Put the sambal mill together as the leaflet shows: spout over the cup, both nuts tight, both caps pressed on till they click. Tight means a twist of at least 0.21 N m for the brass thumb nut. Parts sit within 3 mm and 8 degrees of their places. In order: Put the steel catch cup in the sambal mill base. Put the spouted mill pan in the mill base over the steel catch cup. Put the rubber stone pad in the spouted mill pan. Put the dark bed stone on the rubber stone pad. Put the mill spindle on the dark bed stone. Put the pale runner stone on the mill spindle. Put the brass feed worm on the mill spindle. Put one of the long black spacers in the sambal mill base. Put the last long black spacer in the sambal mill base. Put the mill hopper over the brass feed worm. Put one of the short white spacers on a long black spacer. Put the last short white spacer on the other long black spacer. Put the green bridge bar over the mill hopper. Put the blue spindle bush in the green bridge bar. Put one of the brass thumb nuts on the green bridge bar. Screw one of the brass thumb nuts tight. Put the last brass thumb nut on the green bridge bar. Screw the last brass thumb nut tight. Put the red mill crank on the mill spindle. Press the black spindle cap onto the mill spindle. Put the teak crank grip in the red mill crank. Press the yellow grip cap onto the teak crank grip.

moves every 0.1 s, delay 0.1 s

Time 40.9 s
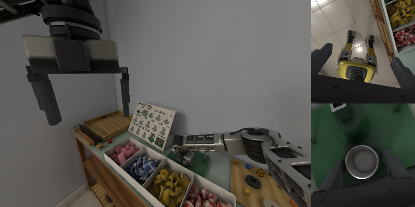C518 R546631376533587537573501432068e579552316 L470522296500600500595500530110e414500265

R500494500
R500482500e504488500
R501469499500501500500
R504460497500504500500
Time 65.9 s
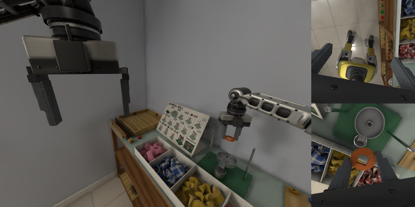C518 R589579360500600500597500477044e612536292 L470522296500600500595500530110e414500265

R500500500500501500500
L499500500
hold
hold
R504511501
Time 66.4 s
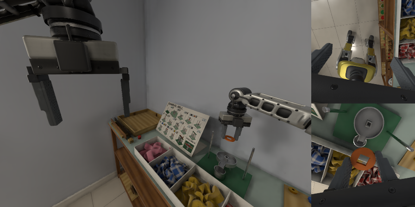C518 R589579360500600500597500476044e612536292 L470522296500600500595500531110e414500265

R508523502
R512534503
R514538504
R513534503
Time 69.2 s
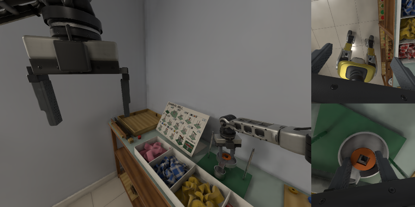C518 R598615368514599498596486477044e605545300 L470522296500600500595500530110e414500265

R504501499500500501500
R503501500501500505500
R503501500501500508500
R502502500501500508500
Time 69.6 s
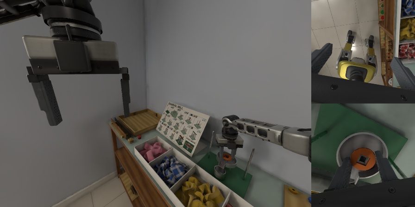C518 R599615368508600499597492477044e606545299 L470522296500600500595500530110e414500265

R501502500501500506500
R501502500501500503500
R500503500500500501500
hold
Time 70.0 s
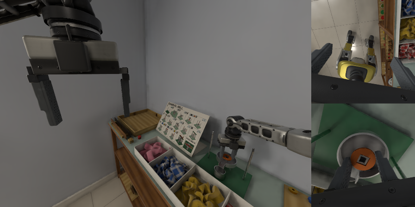C518 R599616368500600500597500477044e607546298 L470522296500600500595500530110e414500265

hold
hold
R500506500
R500511500
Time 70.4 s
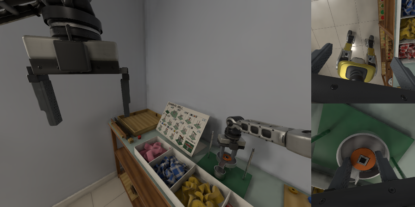C518 R599616368500600500597500477044e607546298 L470522296500600500595500531110e414500265

R500511500
R500508500
R500504500
hold
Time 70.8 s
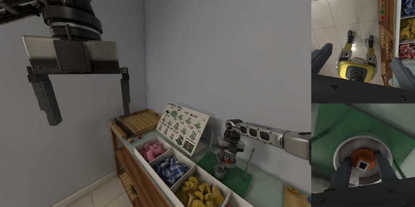C518 R599621368500600500597500477044e606547298 L470522296500600500595500531110e414500265

hold
R500501500500500500515
R500501500500500500509
hold
hold
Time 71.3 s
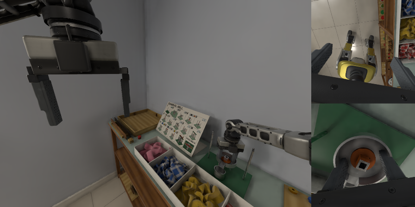C518 R599621368500600500597500477053e606547298 L470522296500600500595500530110e414500265

R500495500
R500484500
R500470500501503500500
R500459500503508499500
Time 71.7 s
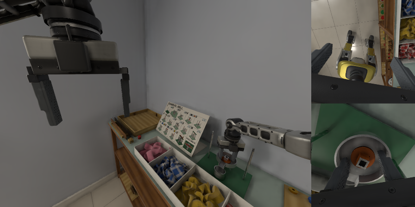C518 R599618368500600500597500477053e607546298 L470522296500600500595500530110e414500265

R500453500504513498500e510484490
R501450499505516498500e508484489
R502449498505516498527e507485490
R503449498505516498500e505488493
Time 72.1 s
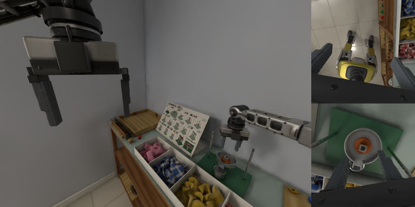C518 R599598367503600506592500460053e611540293 L470522296500600500595500530110e414500265

R508455492505516497500
R516465482504516496500
R525479473504517496500
R532492466504517496500
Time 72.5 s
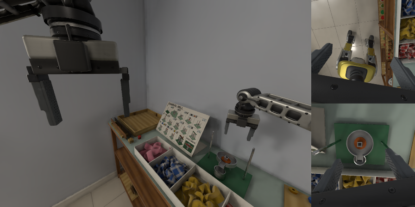C518 R603578363509599512579500439080e615536288 L470522296500600500595500531110e414500265

R535501462504516496500
R535504462503516496500
R534507462503516496500
R533511463503516495500
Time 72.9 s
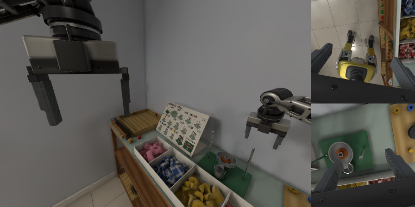C518 R618576347519597515561501421080e623541271 L470522296500600500595500530110e414500265

R530519466502516495500
R527529471502516495500e504508469
R525536474502516494500e502509475
R524537474501516494500
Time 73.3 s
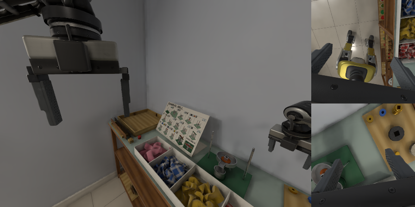C518 R632585332530594513539500408080e627545255 L470522296500600500595500530110e414500265

R524537473501517494500
R523537474501517494500
R523537474501516495500
R522535475501515495500
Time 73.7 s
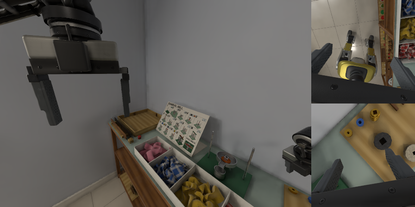C518 R642601321541591506514500401080e627546246 L470522296500600500595500531110e414500265

R519530478500513495500e499504495
R515523483500510496500e500503498
R511517488500508497500
R508512490499505498500
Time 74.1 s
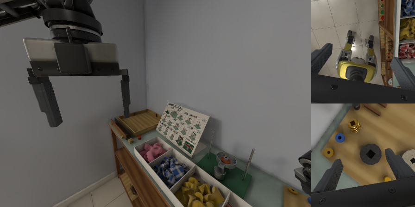C518 R651615312548588498494501400080e627546244 L470522296500600500595500531110e414500265

R504507494500503499500
R502503497
hold
hold
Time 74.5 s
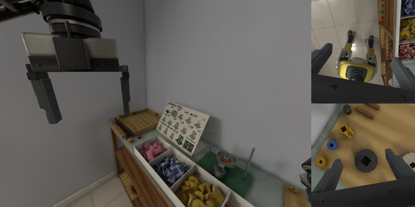C518 R653618308550587495489500401080e627545244 L470521296500600500595500530110e414499265

hold
R499504500500497500500
R499508501500493500500
R499512500500489500500
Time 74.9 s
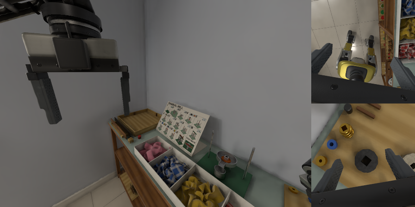C518 R653619309550587496492500400080e627545244 L470521296500600500595500530110e414500265

R499515500500487500500
R499515500500486500500e499502493
R499514500500487500500e499503493
R499512501500489500500
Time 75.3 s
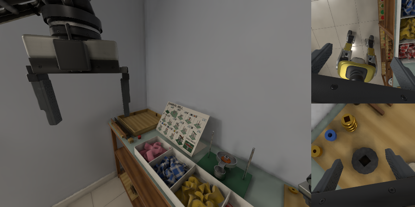C518 R653626309550587506512500401080e627546241 L470522296500600500595500530110e414500265

R500511500500492500500
R500510500500496500500
R501510500
R501509500
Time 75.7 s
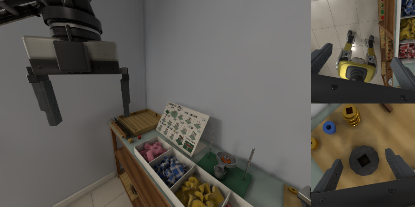C518 R653631309549587511522500402080e627546241 L470522296500600500595500531110e414500265

R500507500
R499504500
hold
hold
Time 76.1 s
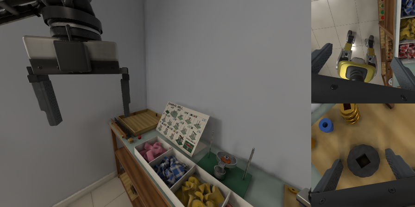C518 R653634309549587511521500402080e627546243 L470522296500600500595500531110e414500265

R500500500500500500460
R500500500500500500460
R500500500500500500460
R500500500500500500490
R500498500500500500490
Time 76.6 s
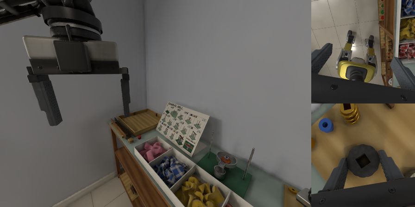C518 R653634309549587511521500402057e627546243 L470522296500600500595500530110e414500265

R500488500500500500490
R499477501
R494467505500499500500
R488461511e499500491
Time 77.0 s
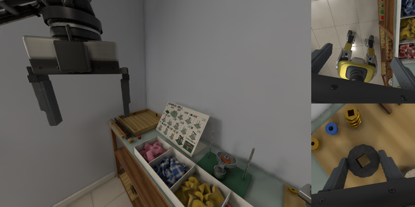C518 R652627309549587511522500402057e627545240 L470522296500600500595500530110e414500265

R482460517
R478461522500500500500
R475462524500499500500
R475461524
